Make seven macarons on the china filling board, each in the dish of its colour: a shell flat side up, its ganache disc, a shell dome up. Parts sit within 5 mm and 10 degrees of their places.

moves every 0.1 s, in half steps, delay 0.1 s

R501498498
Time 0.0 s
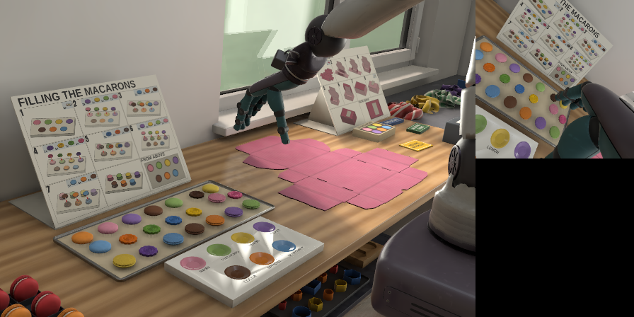C520 R517586528500600500422500563096t515488623i521606624m504606625r487607622l472604602e595482467

Rm500498500
Ri498500500m500481499r500489501l500498501
Ri496500500m500456485r500458494l502476507
Ri495500500m502446462r502437467l506446496
Rm502460457r503450448l507440468
Ri498500500m502483470l505463455
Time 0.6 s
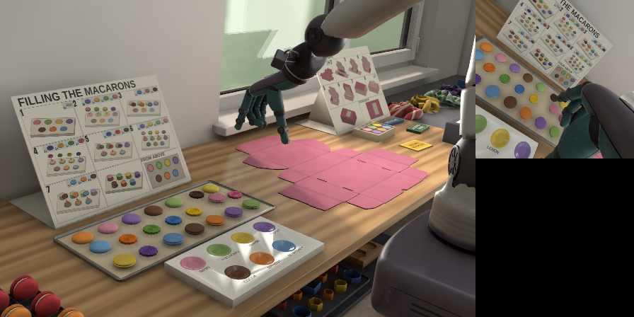C520 R517585528500600500422500563076t515488623i517605624m505552598r489549602l476561605e595482467

Rl501490465
Rm500499494l500500486
R503500499t500501500i500499500m500500495r500501495l500501494
R498508511500504500500t500512501i500489501
R493524526500510500500t500515501i500487501
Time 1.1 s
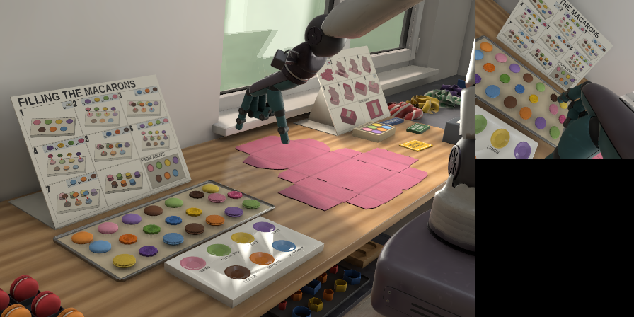C520 R517586529500600500423500563066t515492624i515601625m506543574r490540567l478539560e595483467

R481544549500518500500t500513499i500485495
R474564569500524500500t500511493i500486487
R469576580502528501500t500512484i500489484
R467580588502530501500t501511493i500498502
R466580589503530499500t500513496i501490499m500500498r500500497l500500498
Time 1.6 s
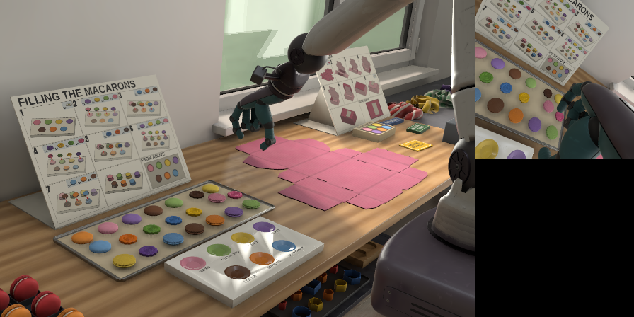C520 R512597541500600499433501574034t516513614i516580611m506543574r490540566l479539560e584487475

R465580591503530499500t500501496i500499497m500500501r500500499l501500500
R466582589503532499500t500505496i501492494m500500499r500500499l500500499
R467584588502532501500t501512496i502489496m500500497r500501498l500500498
R468584586502532501500t500496499i500504499m500500501r500500501l500500501
R469586584502530501500t500500497i500501496m501500500r499500500l501500500
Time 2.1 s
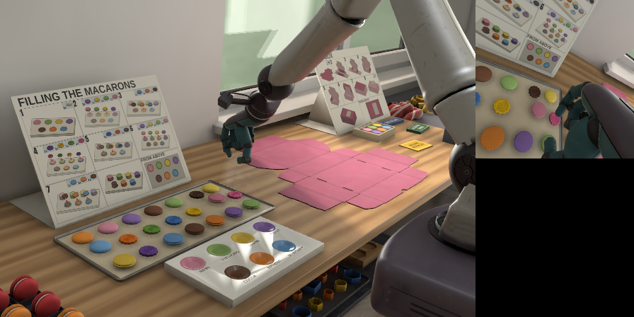C520 R504617562500600499453501588016t516525609i517569610m506543572r490540564l479539558e556504487

R471588581503530499500t499490499i498510499m500500502r500500502l500500502
R471592576503532499500i499505499l500500501
R475592562503532499500
R481588545502532501500t500498500
R489572526502528501500
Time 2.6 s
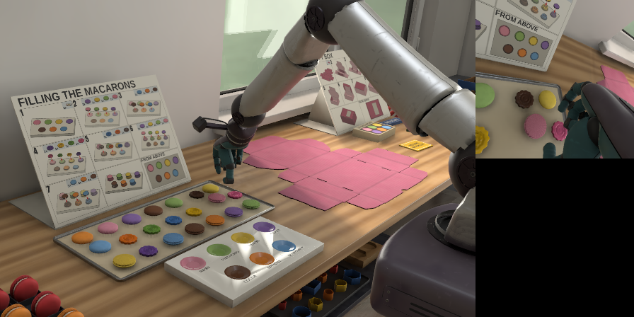C520 R498637577500600499474501597031t515515608i516579608m506543574r490540566l479539560e539526492

R495554511502522501500
R498532503
R500516500502506501500
hold
hold
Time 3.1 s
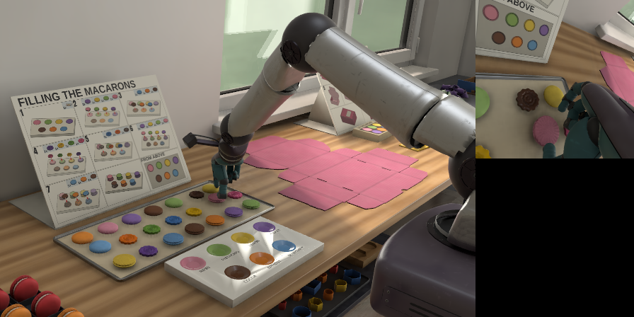C520 R497644579500600500484500599031t515515608i516579608m506543574r490540566l479539560e533534491

hold
hold
hold
R504498498
R506498499
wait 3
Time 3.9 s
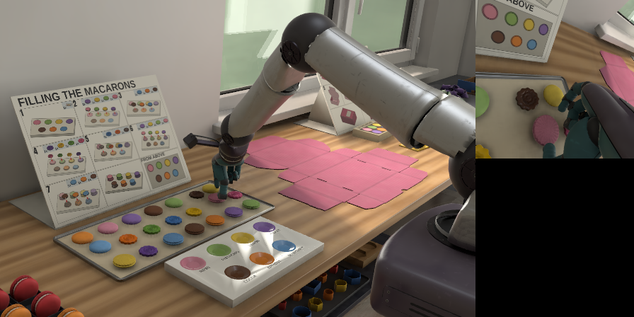C520 R497644579500600500484500599031t515515608i516579608m506543574r490540566l479539560e533534491

R501498498500504500500
R501494498500516500500
R501490498500530500500
R499490494500542500500
R496494491500546500500
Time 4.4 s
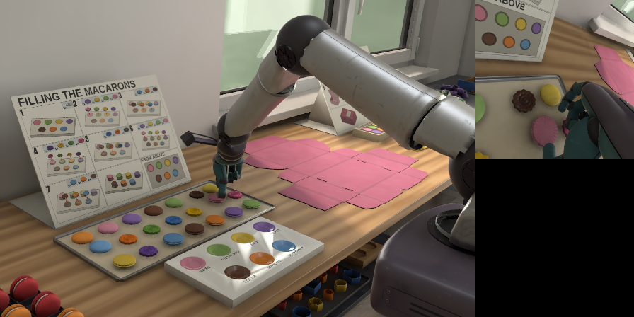C520 R497643579500600500495500600031t515515608i516579608m506543574r490540566l479539560e530535489

R495500490500548500500
R497504493501544498500
R499504497501530498500
R501502498501516498500
hold
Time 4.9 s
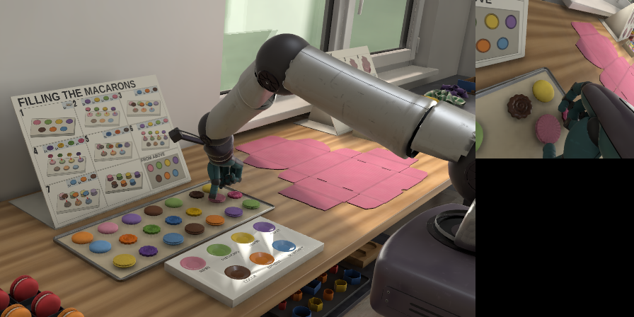C520 R496644578500600501526499597031t515515608i516579608m506543574r490540566l479539560e522543482

hold
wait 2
R504504500
R504508500
R503512502
R502512501
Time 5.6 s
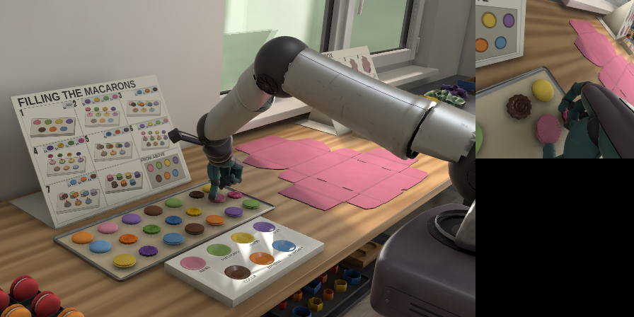C520 R497645578500600501526499597031t515515608i516579608m506543574r490540566l479539560e522544482

R502512501
R503512499
R503512499
R501512498
R501512498
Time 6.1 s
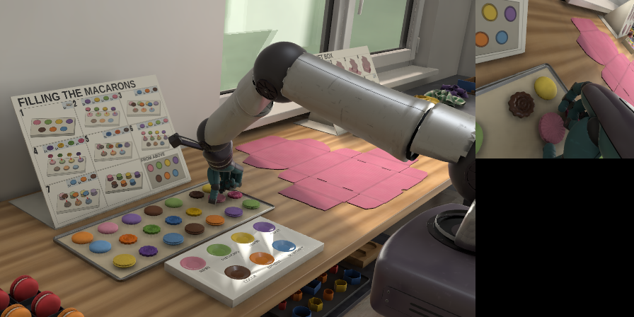C520 R497647578500600501526499597031t515515608i516579608m506543574r490540566l479539560e522546483

R501512498
R503510499
R503498499
hold
Rt501499500
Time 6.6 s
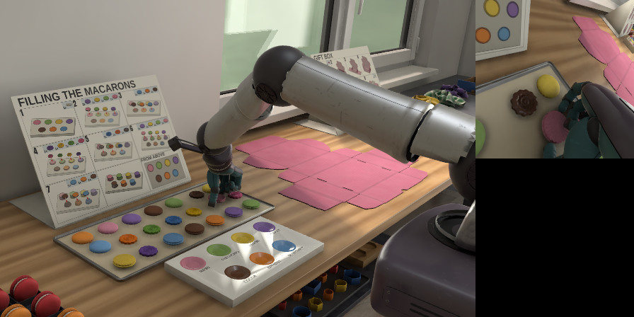C520 R497649578500600501526499597031t515515608i516579608m506543574r490540566l479539560e521547483

hold
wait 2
R501496498t501505499i501494499
R501494498t500507500i500499500
Rt500502500i500498500m500500498r500500498l500500498
Rt500504499i500495500m500500501r499500500l501500500
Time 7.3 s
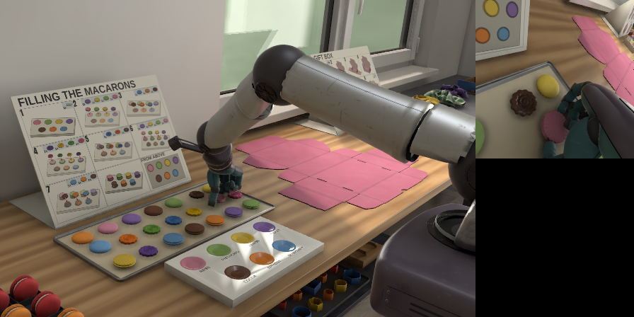C520 R497649578500600501526499597026t516518607i516576608m506543574r490540566l479539560e521547483

Rm500500501r500500501
R503496499t500501499i500499499l500500501
R503486499t500501499i500498498m500500499r500500499l500500499
R503474495499498502500i500498499m500500497r500500497l500500498
R499460476499496502500l500500497
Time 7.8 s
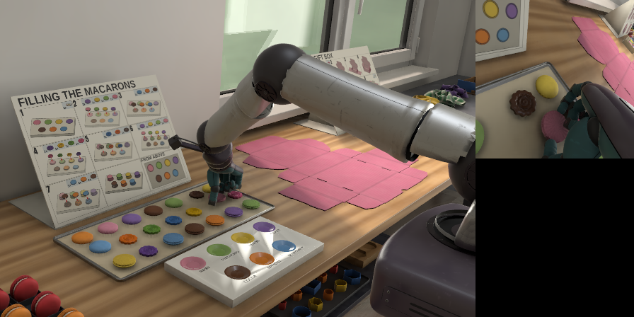C520 R497648578500600501526499597025t516519606i516574607m506543574r490540566l479539559e521546483

R496452450500494500500m500500497r500500497
R491456416500492500500
R488466391500490500500m500500497r500501498l500501498
R488478375500490500500
R490486369500490500500
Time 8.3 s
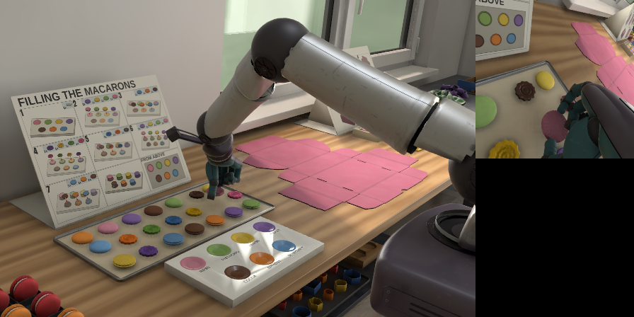C520 R495639563500600500521500598024t516520606i516574608m506543569r490541561l478540555e518531468

R491492367498490499500
R491494367498490499500
R488496368498492499500
R488498368500492500500
R488498368500490500500
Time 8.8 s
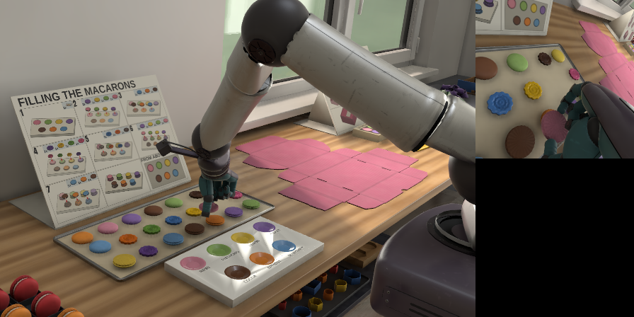C520 R493638538500600500514500599024t516520606i516574608m506543568r490541561l478540555e515525450

R488500368500490500500
R487502369498490499500
R488506372498490499500
R491510386498490499500
R493516401500492500500
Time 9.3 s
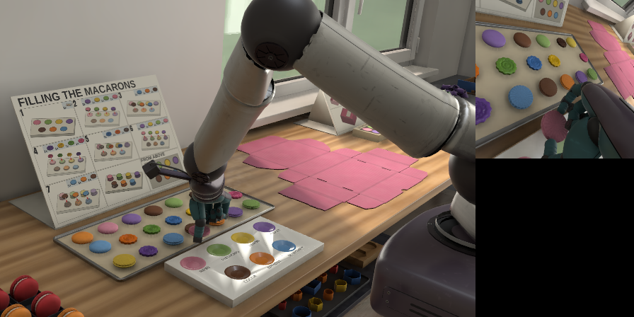C520 R489638507500600500506500600024t516520606i516574608m506543568r490541561l478540555e515521422

R497522432500494500500
R498524461499494502500
R502518485
hold
R503502499498500499500
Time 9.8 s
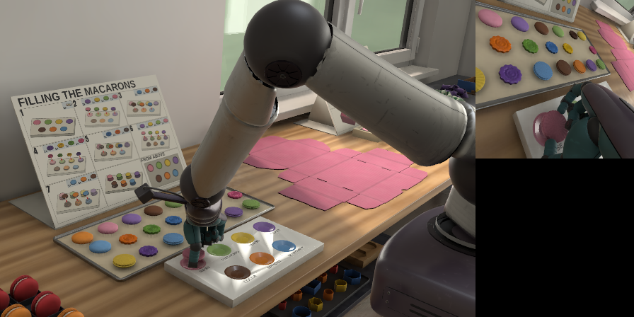C520 R488642495499600500502500600024t516520606i516574608m506543568r490541561l478540555e515524415

hold
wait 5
R502498501
hold
hold
R502500501
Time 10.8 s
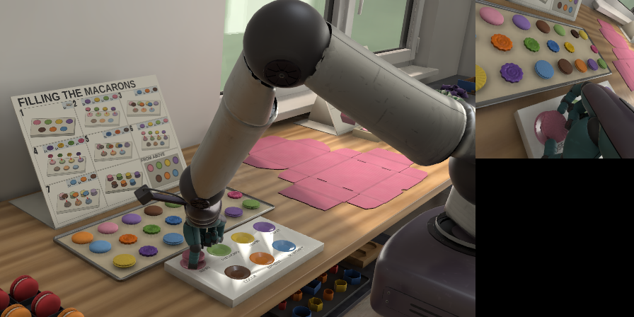C520 R488643495500600499502501600024t516520606i516574608m506543568r490541561l478540555e515524416

R502506501
R502510501
R502512501
R502510501
R502508501
R503506499
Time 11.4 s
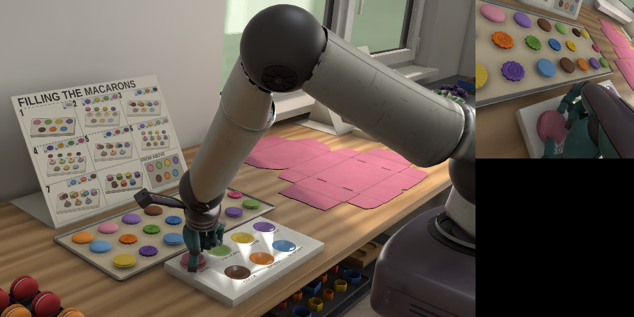C520 R488645495500600499502501600024t516520606i516574608m506543568r490541561l478540555e514526416

hold
hold
hold
Rt500501500
Ri500499500
Rt500499500i500501500
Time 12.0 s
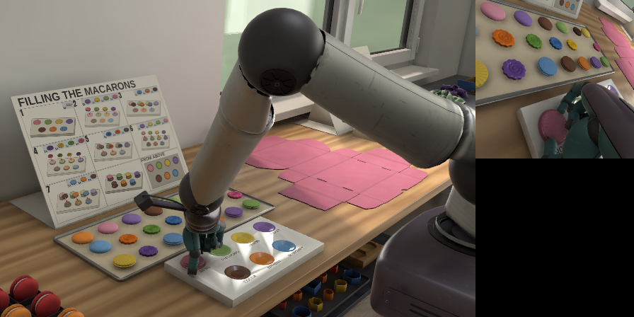C520 R488646495500600499502501600024t516520606i516574608m506543568r490541561l478540555e514526416

Rt499497501i500503500
Rt499496502i499504500
hold
Rt500499500
Rt499499500i500501500
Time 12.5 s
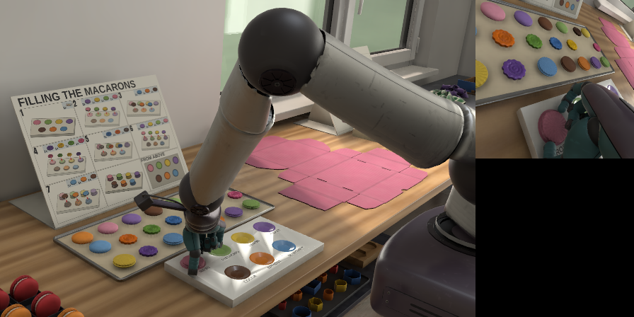C520 R488646495500600499502501600030t515516608i516578608m506543568r490541561l478540555e514526416

hold
Rt500499500
R502496501
R503484502t501500500
R505470508i500501501
R514458527t501500500m500500503r500500502l500500502
R526456554t500499500m500500504r500499503
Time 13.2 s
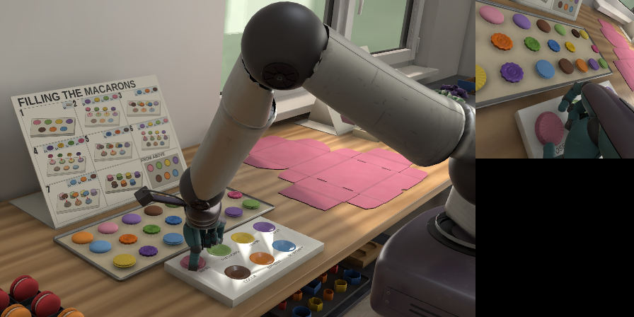C520 R488643496500600499502501600030t516516608i516579608m506543568r490541561l478540555e515525416

R537464584m500500505
R544474607r500500502l500500502
R548482619502498501500r500500502
R551488623
R551492623
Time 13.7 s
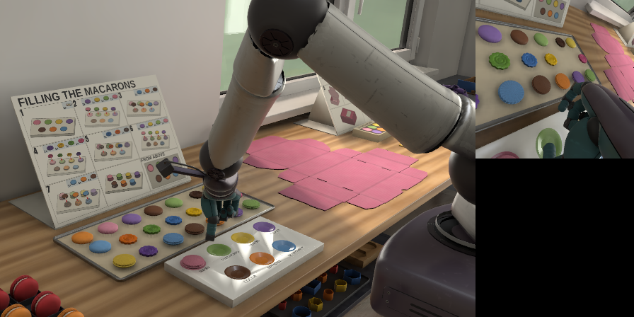C520 R497636518500600500501500600031t516515608i516580609m506543574r490540565l478540558e517518435

R549494625r500500501l501499501
R549496625
R551498626
R552500624
R554502625
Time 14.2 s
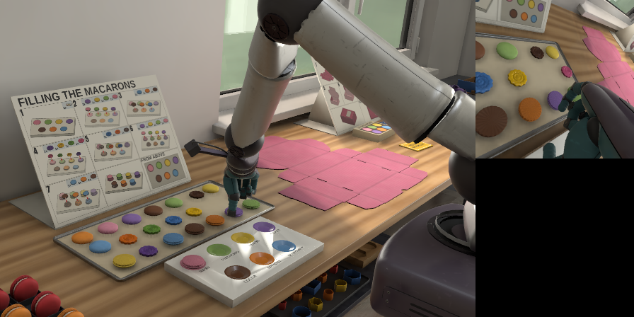C520 R506636542500600500501500600031t516515608i516580609m506543574r490540566l479539559e520518455

R554506625
R552512622e558522619
R543524605e552530603
R536534582502498501500e536540582
R522538549e516540550
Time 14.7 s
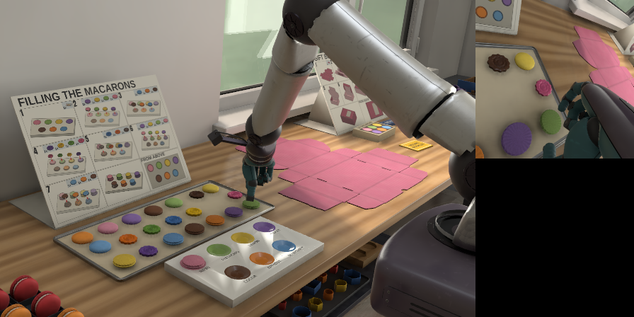C520 R517640569500600500501500600031t516515608i516580609m506543574r490540566l479539559e533523484

R511536524e500536526
R503522507e494524510
R503512499e493514503
Re497504501
hold
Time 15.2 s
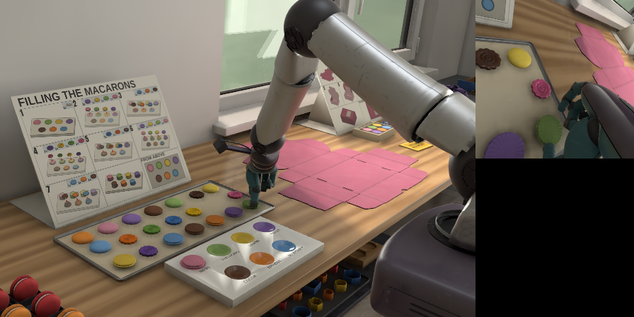C520 R518645572500600500500500600031t516515608i516580609m506543574r490540566l479539559e533527487

R503498499
hold
hold
R501502498
R499506497
R499510497
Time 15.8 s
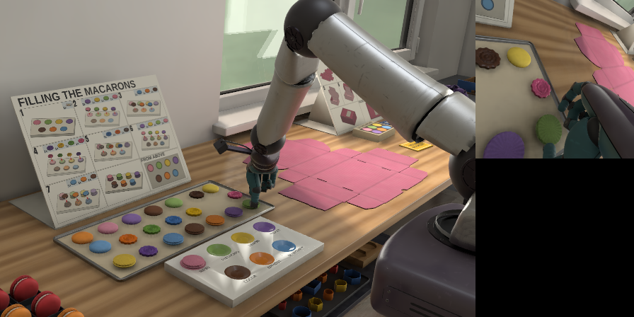C520 R518645572500600500500500600031t516515608i516580609m506543574r490540566l479539559e533527487

R499510497
R501510498
R501510498
R501508498
R501506498
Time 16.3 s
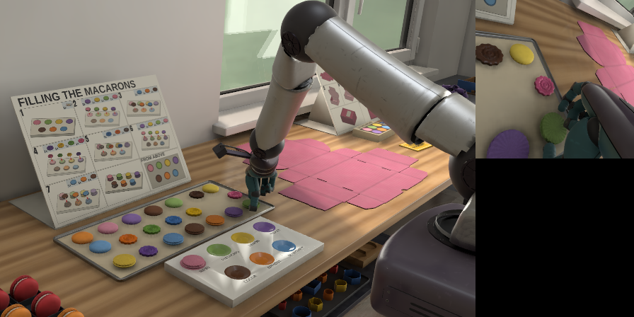C520 R518648572500600500500500600031t516515608i516580609m506543574r490540566l479539559e532529487

R501504498
hold
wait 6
R502498497
hold
hold
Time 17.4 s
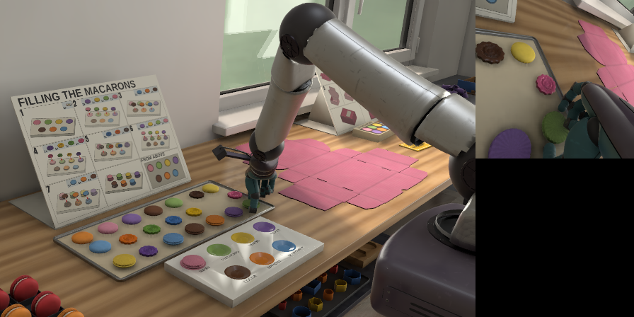C520 R518648572500600500500500600031t516515608i516580609m506543574r490540566l479539559e531530487

hold
Rt501504499i501494499
Rt501506500i500498500
Rt500502500i500498500m500500498r500500498l500500499
Rt500504499i500495499m500500501r499500500l500500501
Rm500500501l500500501
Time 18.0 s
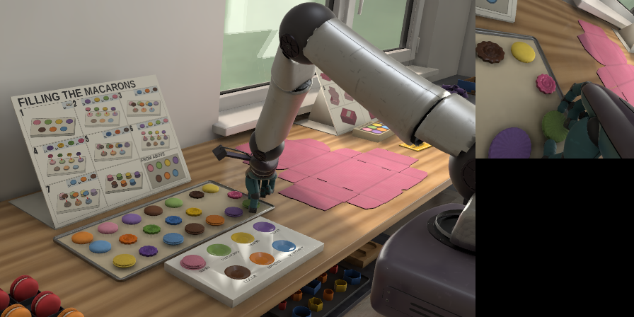C520 R518648572500600500500500600026t516519607i516577608m506543573r490540566l479539559e531530487

Rt500501499i500499499r500500501
Ri500498499m500500499r500500499l500500499
Rm500500497r500500497l501500497
Rt500502500
R500488500m500500497r500500497l501500497
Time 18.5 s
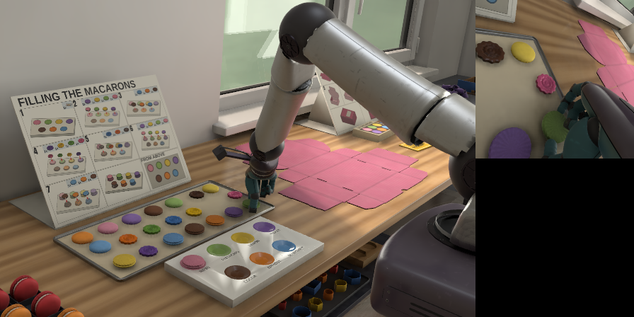C520 R518648572500600500500500600024t516520606i516574607m506543573r490540565l479539559e531530487

R500476496m500500497l500501498
R497458482r500501498
R491450461
R481454432
R473466408
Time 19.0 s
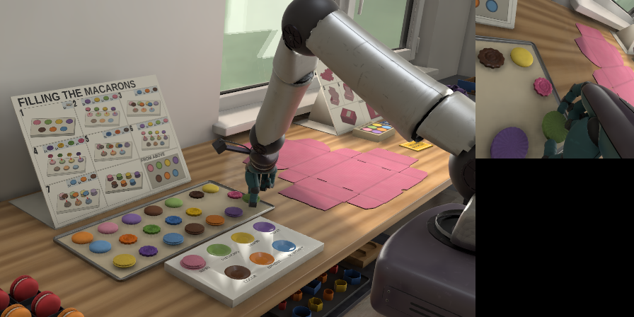C520 R517643569500600500500500600024t516520607i516574607m506543569r490541561l479540555e531525484

R469478391498500499500
R468486386
R469490384
R469496384
R467498383
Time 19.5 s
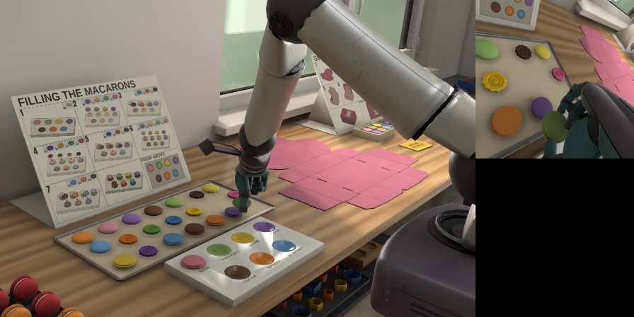C520 R511638547500600500500500600024t516520607i516574607m506543569r490541561l479540555e523518464

R468500381
R468502381
R469504384
R473510396
R477516415
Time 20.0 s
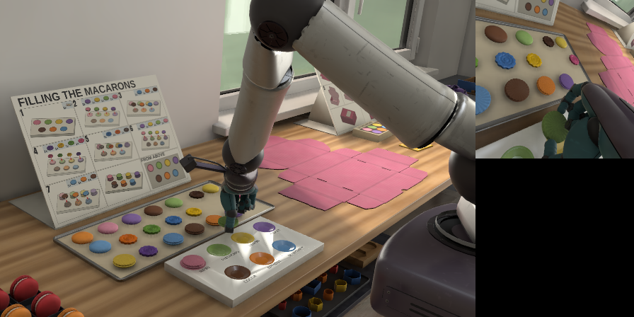C520 R503638522500600500500500600024t516520607i516574607m506543569r490541561l479540555e517518439

R485522444
R493524470
R498518487
hold
hold
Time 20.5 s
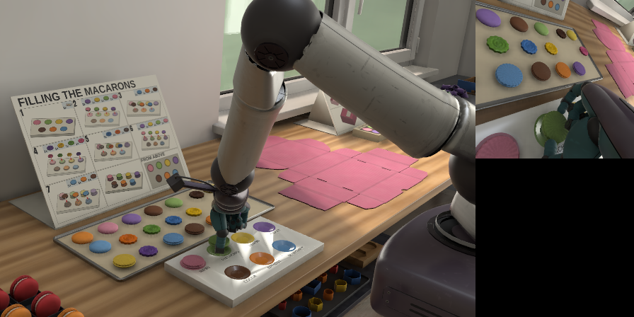C520 R499643510500600500500500600024t516520607i516574607m506543569r490541561l479540555e514522428

hold
hold
R504504500
R504508500
R504512500
R503512502
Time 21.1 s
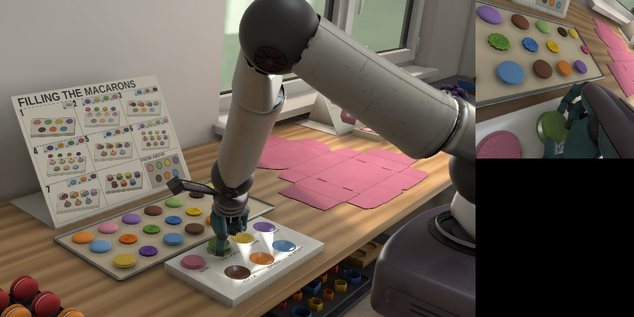C520 R500644510500600500500500600024t516520607i516574607m506543569r490541561l479540555e514523428

R503510502
R503508502
R503504499
hold
hold
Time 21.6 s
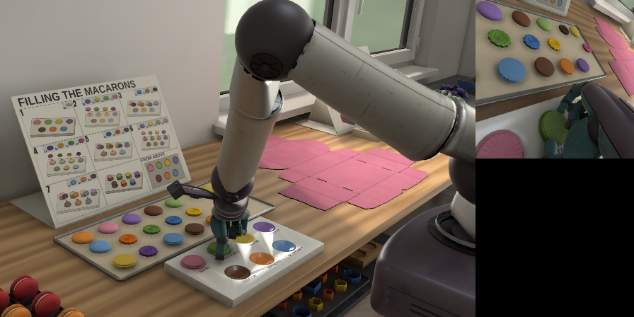C520 R500646510500600500500500600024t516520607i516574607m506543569r490541561l479540555e513525429

hold
hold
hold
R503500502
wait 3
Rt501502499i500499500
Rt500501500
Rt500499500i500501500
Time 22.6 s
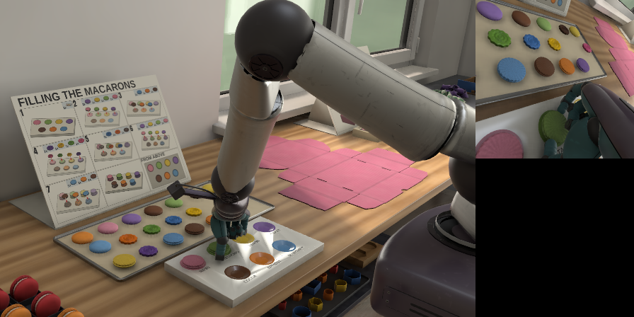C520 R500646510500600500500500600024t516520606i516574607m506543569r490541561l479540555e513525429

Rt499497501i500503500
Rt499496502i500504500
hold
Rt499497502
hold
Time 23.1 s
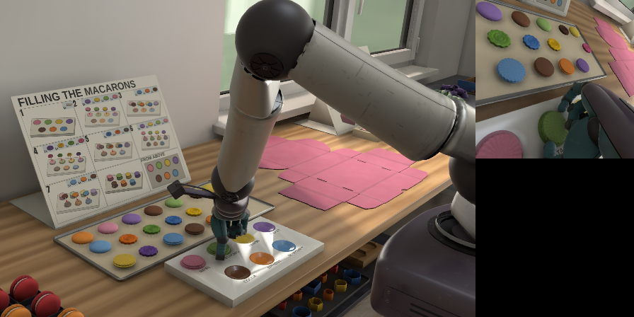C520 R500646510500600500500500600029t516517608i516578607m506543569r490541561l479540555e513525429

Rt499497502
Rt500496501
R503500499
R501488498t500496501
R498472496t500497502
R476460490t500499500i499501501m500500501r500500501
R451456484t500501499m500500503r500500502l500500502
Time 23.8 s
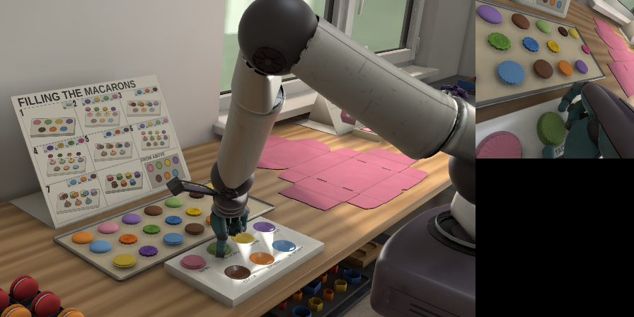C520 R499643510500600500500500600033t515513610i516578607m506543569r490541561l479540555e514523429

R416464476t501502498m500500504l500499503
R394474469r500500502
R378486464m500500502r500500502
R376494461r500500502l501500501
R374500460m500500501
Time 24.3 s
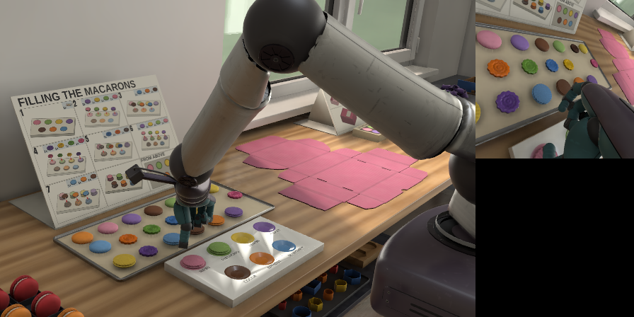C520 R477637503500600500500500600031t516515608i516579608m506543573r490541565l478539559e514523423

R379508460l500500501
R395520465l500500501
R417532474
R450538485
R477536495
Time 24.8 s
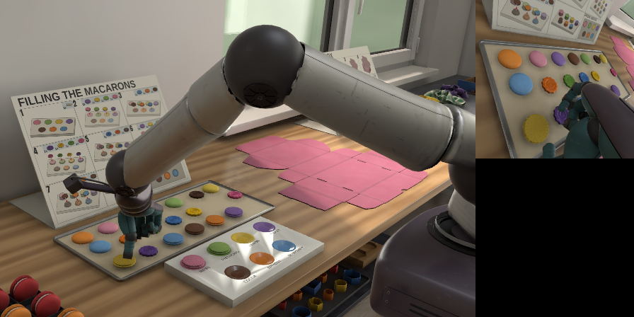C520 R456641497501600500500500600031t516515608i516579608m506543574r490541566l479539560e510532422

R494524499
hold
R503502499
hold
hold
hold
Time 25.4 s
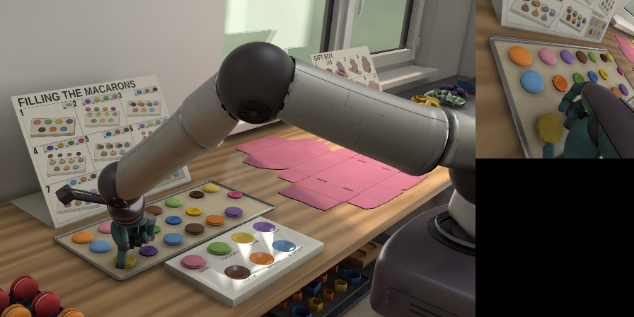C520 R454645496500600500500500600031t516515608i516579608m506543574r490541566l479539560e509537423

R502502501
R500506500
R499508502
R502508501
R503508502
R502508501
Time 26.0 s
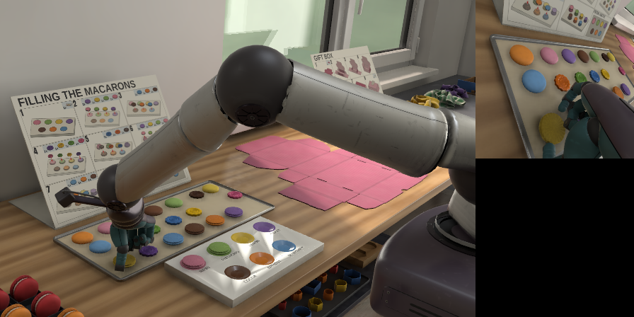C520 R454647496500600500500500600031t516515608i516579608m506543574r490541566l479539560e508539423

R502508501
R502506501
R503504499
hold
hold
